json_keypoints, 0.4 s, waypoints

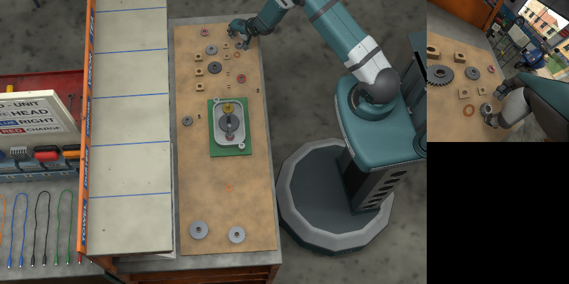R 365 -479 57, 0 0 -100, 52 -86 0, 43, tips 15 18 125, 23 76 125, 6 76 125. Camera 603 628 1827, -3 -37 -93, -98 19 -4
{"arm": {"points": [365.8, -479.8, 177.3, 349.1, -452.5, 57.5, 381.6, -506.4, 57.2], "thumb": [15.1, 17.9, 124.6], "index": [23.5, 75.6, 125.4], "middle": [6.5, 76.0, 125.1]}}

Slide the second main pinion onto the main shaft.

{"arm": {"points": [364.3, -480.2, 143.4, 347.5, -453.2, 23.5, 380.0, -507.1, 23.3], "thumb": [15.2, 17.9, 124.6], "index": [23.5, 75.7, 125.3], "middle": [6.4, 76.1, 125.1]}}
